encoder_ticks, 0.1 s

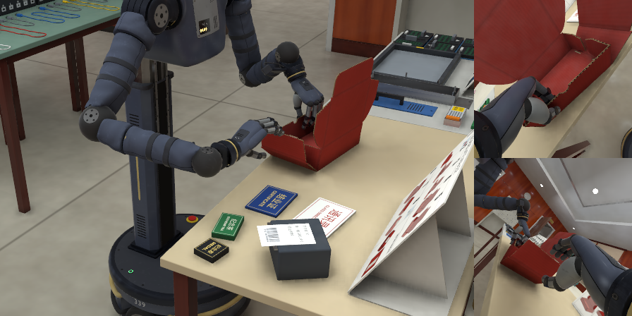R joints 1 48 -9 92 142 -67 -102, 447 -227 913, 28 77 -57, 8 57 82, 50, tips 15 14 124, 21 80 126, 4 80 125, -12 80 121, -28 82 109. L joints 6 14 -30 127 7 -88 16, 421 77 844, 1 -1 -100, -94 35 -1, 0, tips 16 -39 123, 21 -51 125, 5 -49 124, -13 -45 121, -27 -49 109. Torso joints 700. Base. Camera 1098 -1535 1624, -44 77 -46, 87 50 1
2055,2594,1946,3097,3664,1288,891,50,15,14,124,21,80,126,4,80,125,-12,80,121,-28,82,109,2111,2212,1705,3498,2123,1050,2233,0,16,-39,123,21,-51,125,5,-49,124,-13,-45,121,-27,-49,109,700,0,0,2048

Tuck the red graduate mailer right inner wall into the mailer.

2048,2558,1929,3095,3636,1312,872,42,15,23,123,21,75,125,4,78,124,-12,78,121,-28,79,109,2108,2213,1704,3490,2125,1057,2233,0,15,-70,107,19,-32,115,5,-41,119,-12,-42,120,-27,-49,109,700,0,0,2048
